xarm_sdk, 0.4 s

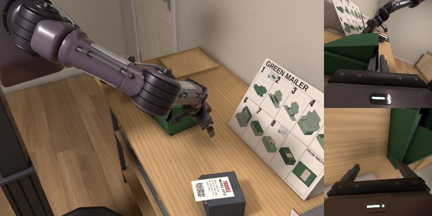R 555 -190 64, 43 32 -85, -2 94 34, 110. L 445 95 88, 1 -100 -5, -97 -2 25, 11. Base. Camera -25 -983 860, 37 72 -59, 86 -50 -6
right.set_servo_cartesian([555.4, -190.2, 64.3, 158.1, 24.2, 172.2])
right.set_gripper_position(850)
left.set_servo_cartesian([445.1, 94.5, 88.4, 101.2, -75.0, -10.4])
left.set_gripper_position(82)
base.move(0.0, 0.0, 0.0)

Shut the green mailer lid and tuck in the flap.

right.set_servo_cartesian([554.7, -192.2, 56.6, 160.2, 23.9, 172.8])
right.set_gripper_position(849)
left.set_servo_cartesian([445.5, 104.0, 86.8, 100.8, -74.3, -10.0])
left.set_gripper_position(84)
base.move(0.2, -0.1, 0.0)
